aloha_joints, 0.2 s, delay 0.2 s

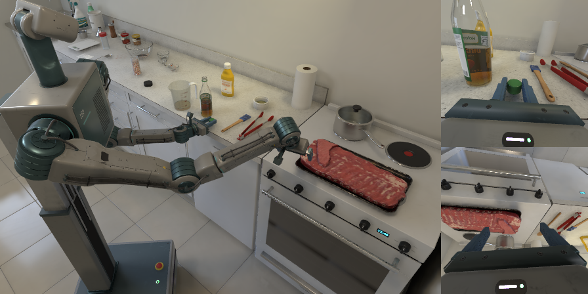R joints 59 -12 54 16 -89 -44, 832 -17 1111, 33 43 -84, -83 56 -4, 110. L joints -11 17 105 -64 -47 -99, 529 475 942, 74 67 -9, 67 -74 0, 30. Torso joints 849. Camera 529 -861 1854, 2 77 -64, 100 -5 -3
[-0.198, 0.292, 1.840, -1.114, -0.820, -1.726, 0.28, 1.035, -0.210, 0.946, 0.275, -1.554, -0.771, 1.00, 0.849]

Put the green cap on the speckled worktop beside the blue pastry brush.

[-0.197, 0.288, 1.825, -1.128, -0.812, -1.711, 0.19, 1.035, -0.210, 0.946, 0.275, -1.554, -0.771, 1.00, 0.849]
